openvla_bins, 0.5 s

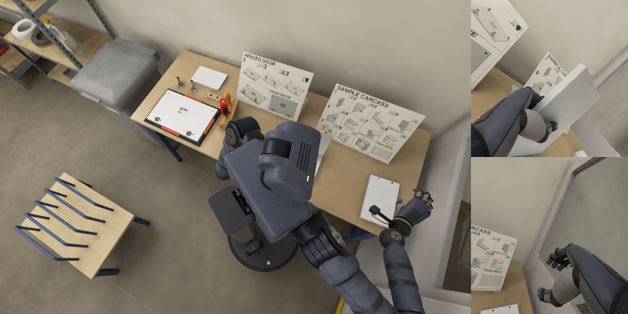R 661 152 914, 45 -24 86, 61 -62 -49, 49, tips 15 15 124, 21 79 125, 4 79 125, -12 80 121, -28 81 109. L 401 -87 1256, 90 34 -26, -39 90 -17, 9, tips 15 -33 124, 20 -58 125, 0 -55 125, -12 -53 122, -28 -54 110. Base. Camera 1282, -11 -40 -91

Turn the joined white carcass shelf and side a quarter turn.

128 128 128 128 128 128 131 128 128 128 128 128 128 128 128 128 128 128 128 128 128 128 128 128 129 128 128 128 45 125 168 149 128 103 138 124 113 135 127 119 131 128 124 128 128 128 128
